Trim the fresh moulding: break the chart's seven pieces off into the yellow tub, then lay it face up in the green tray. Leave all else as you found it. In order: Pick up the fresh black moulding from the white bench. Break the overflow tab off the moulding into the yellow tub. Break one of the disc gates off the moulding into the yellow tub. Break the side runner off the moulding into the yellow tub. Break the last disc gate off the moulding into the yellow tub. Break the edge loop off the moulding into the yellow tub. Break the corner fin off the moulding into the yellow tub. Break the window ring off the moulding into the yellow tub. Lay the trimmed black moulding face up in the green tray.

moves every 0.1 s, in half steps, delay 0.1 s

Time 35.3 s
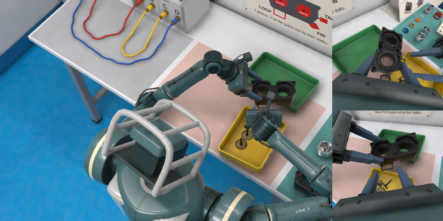C557 R534872483508567574599500489052e576853385 L531872500569572493491499400073e434876496

R502520526
R501512516
hold
hold
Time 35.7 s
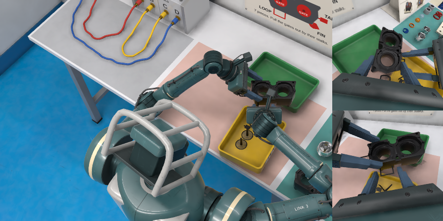C557 R534876488508567573599500490052e575855388 L531872500569572493491499400073e434876496

hold
R500500500500500500460
R500500500500500500460
R500500500500500500460
R500500500500500500460
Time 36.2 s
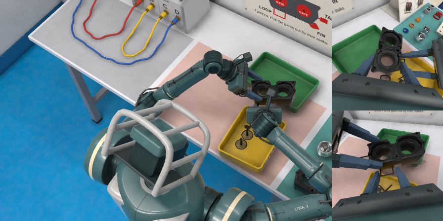C557 R534876488508567573599500490044e575855388 L531872500569572493491499400073e434876496

hold
hold
R500496496
R500488491
R499484488
